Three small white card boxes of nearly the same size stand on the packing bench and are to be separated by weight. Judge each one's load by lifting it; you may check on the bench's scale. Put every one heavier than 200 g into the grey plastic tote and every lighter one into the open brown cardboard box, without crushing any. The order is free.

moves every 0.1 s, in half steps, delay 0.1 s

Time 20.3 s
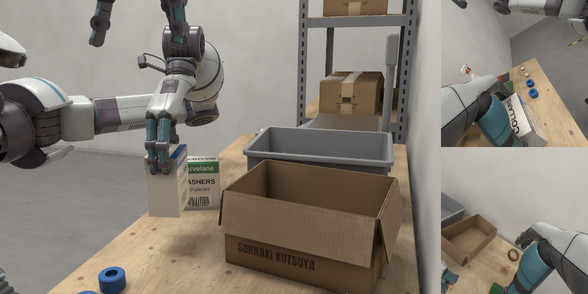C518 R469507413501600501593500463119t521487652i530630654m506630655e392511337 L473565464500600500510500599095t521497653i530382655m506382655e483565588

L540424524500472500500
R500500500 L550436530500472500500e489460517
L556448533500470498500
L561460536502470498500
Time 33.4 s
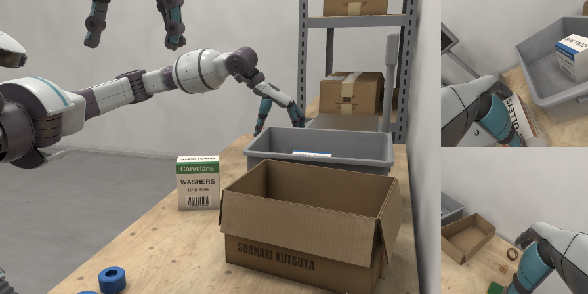C518 R468507412500600500593500463119t521487652i530630654m506630655e392511337 L546589583500600500401500516108t521505654i529376655m506377655e422560641

L500454500
L500456498
L500468498t500491501i500505501m500505500
L500484500t500496499i500503500
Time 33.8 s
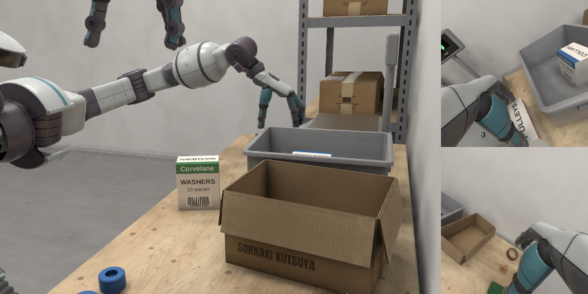C518 R468506412501600500593500463119t521487652i530630654m506630655e392511337 L546580583501600500401500516088t522491657i529385657m506383655e424560640

Lt499517497i501491498m500501500
Lt499514497i501494498m500503500
L500500500t500509497i501497498m500505500
Lt500502499i500501499
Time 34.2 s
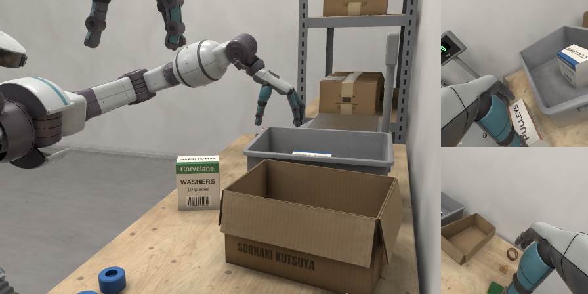C518 R468506412500600500593500463119t521487652i530630654m506630655e392511337 L546580583500600500401500516100t521503654i530380655m506386655e425560640

Lt500504499i500497499m500491500
Lt500507499i500493500m500485500
Lt500509498i500495500m500484499
Li500494499
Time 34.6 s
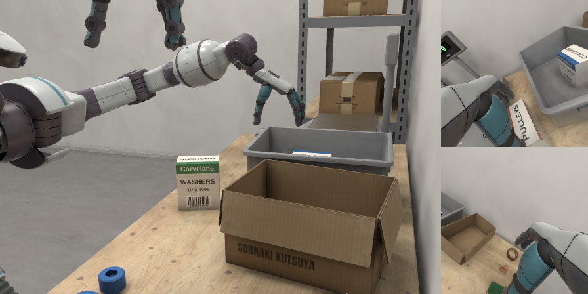C518 R468506412500600500593500463119t521487652i530630654m506630655e392511337 L546580583500600500401500516116t521510653i530373654m506373655e425560640

Lm500496500
hold
hold
hold
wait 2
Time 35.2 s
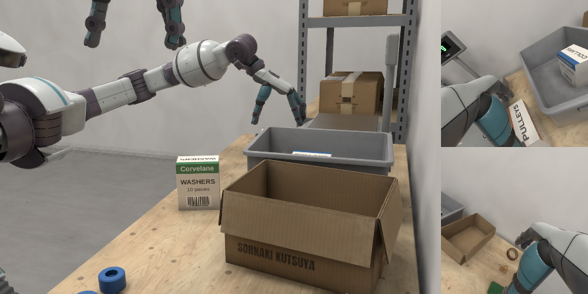C518 R468506412500600500593500463119t521487652i530630654m506630655e392511337 L546580583500600500401500516119t521514652i530371654m506369655e425560640

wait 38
L500514498
L501526496
L502534498
L502534500
